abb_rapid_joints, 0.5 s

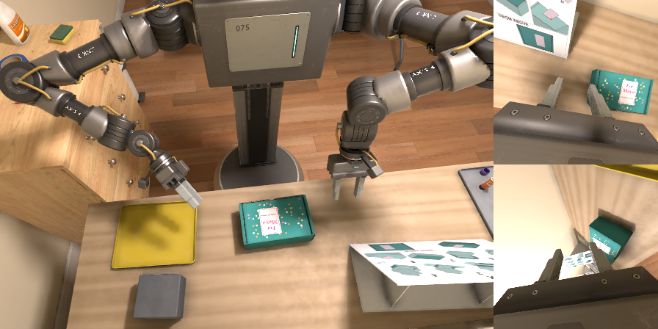R joints 81 72 -117 136 5 -27 5, 475 -232 1036, 67 58 -47, -57 0 -82, 51. L joints 113 23 -121 130 -66 -22 14, 495 183 1039, 43 0 -90, 0 -100 0, 48. Torso joints 807. Base. Camera 793 -97 1775, -49 2 -87, 9 100 -3
T_ROB_R: MoveAbsJ [80.9,71.6,-116.6,135.6,4.8,-26.9,4.8], vmax, fine, tool0;
T_ROB_R: g_MoveTo 50.5;
T_ROB_L: MoveAbsJ [112.6,22.7,-120.6,130.0,-66.3,-21.9,13.7], vmax, fine, tool0;
T_ROB_L: g_MoveTo 48.0;
Set_torso [807.2];
Set_base [0.0,0.0,0.0];

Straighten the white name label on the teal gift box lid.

T_ROB_R: MoveAbsJ [81.1,71.7,-116.6,135.4,4.4,-26.5,5.0], vmax, fine, tool0;
T_ROB_L: MoveAbsJ [112.7,22.8,-120.8,129.9,-66.1,-21.8,13.1], vmax, fine, tool0;
T_ROB_L: g_MoveTo 50.0;
Set_base [0.1,0.0,0.0];
